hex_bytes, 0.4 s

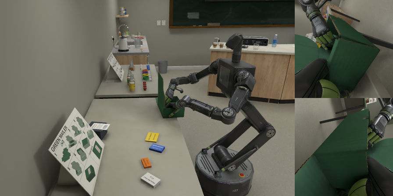R 138 794 1805, -62 78 -10, 11 -4 -99, 0, tips 14 33 122, 18 45 121, 5 45 124, -12 46 121, -27 87 110. L 162 784 1568, -52 85 4, 7 9 -99, 8, tips 16 -40 124, 21 -62 125, 4 -63 125, -13 -62 122, -27 -62 110. Base. Camera 1610, 0 38 93, 100 1 0

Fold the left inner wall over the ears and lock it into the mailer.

7FE7FF807800800800FFF8008008008008008008008008008008008008008008007EA7DF7D56827F97F2FFF800800800800800800800800800800800800800800800800800800
